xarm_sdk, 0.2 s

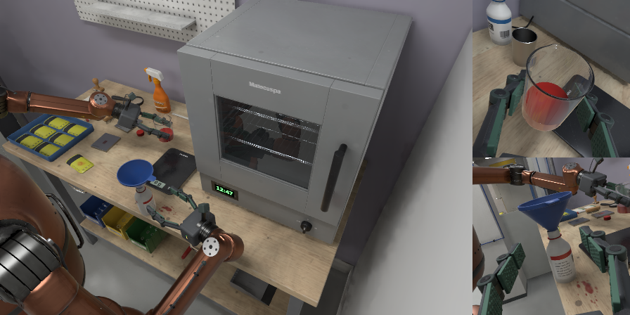R 408 -240 148, 18 98 0, 98 -18 0, 86. L 723 4 121, 43 -75 -51, -87 -49 -1, 66. Camera -11 -759 933, 62 36 -70, 48 -88 -3
right.set_servo_cartesian([407.6, -239.8, 147.9, -30.4, -89.8, -69.8])
right.set_gripper_position(528)
left.set_servo_cartesian([723.2, 4.2, 121.3, -179.4, -59.6, -61.2])
left.set_gripper_position(405)

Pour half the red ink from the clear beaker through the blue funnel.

right.set_servo_cartesian([407.6, -239.8, 148.0, 19.9, -89.9, -120.1])
left.set_servo_cartesian([658.2, 9.1, 139.0, -180.7, -59.9, -71.0])
left.set_gripper_position(348)
